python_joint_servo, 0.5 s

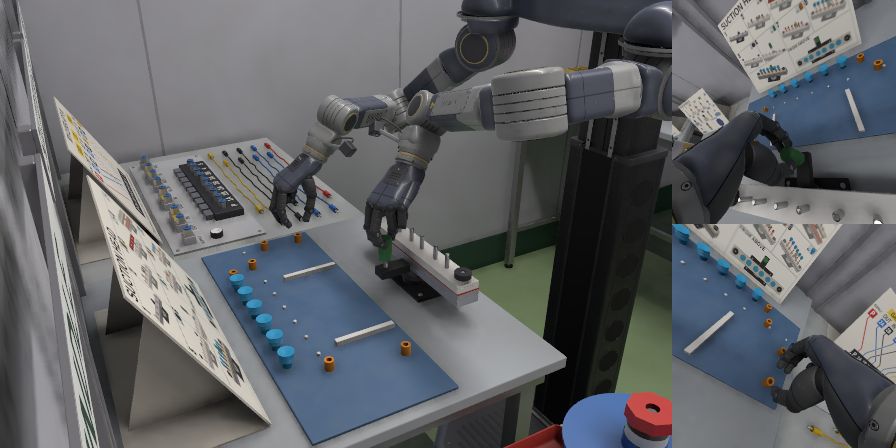R joints 64 52 -84 101 33 -69 33, 524 -255 56, 0 0 -100, 100 0 0, 28, tips 15 26 124, 23 68 125, 6 68 126, -10 40 66, -21 39 60. L joints 4 93 -107 99 58 -92 122, 450 -2 105, 0 0 -100, -92 -39 0, 18, tips 16 -30 124, 23 -63 125, 6 -62 125, -10 -43 56, -22 -42 51. Torso joints 617. Base. Camera 946 848 625, -38 -81 -45, -90 44 -3
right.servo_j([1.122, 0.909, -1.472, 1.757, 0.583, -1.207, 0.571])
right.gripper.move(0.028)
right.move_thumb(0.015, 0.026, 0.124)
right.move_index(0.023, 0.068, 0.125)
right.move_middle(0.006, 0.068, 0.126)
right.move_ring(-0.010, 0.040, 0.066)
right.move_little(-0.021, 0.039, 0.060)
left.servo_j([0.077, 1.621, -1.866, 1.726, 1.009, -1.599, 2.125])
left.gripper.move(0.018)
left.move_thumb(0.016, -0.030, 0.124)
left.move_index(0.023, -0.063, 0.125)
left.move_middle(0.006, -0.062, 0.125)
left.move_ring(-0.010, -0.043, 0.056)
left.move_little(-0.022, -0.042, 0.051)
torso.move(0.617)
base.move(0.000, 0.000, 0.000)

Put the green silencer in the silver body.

right.servo_j([1.139, 0.855, -1.521, 1.712, 0.528, -1.139, 0.562])
right.move_thumb(0.015, 0.025, 0.124)
left.servo_j([0.083, 1.599, -1.891, 1.725, 0.984, -1.581, 2.137])
left.gripper.move(0.003)
left.move_thumb(0.016, -0.044, 0.120)
left.move_index(0.022, -0.056, 0.123)
left.move_middle(0.006, -0.055, 0.122)
left.move_little(-0.021, -0.042, 0.051)
torso.move(0.624)
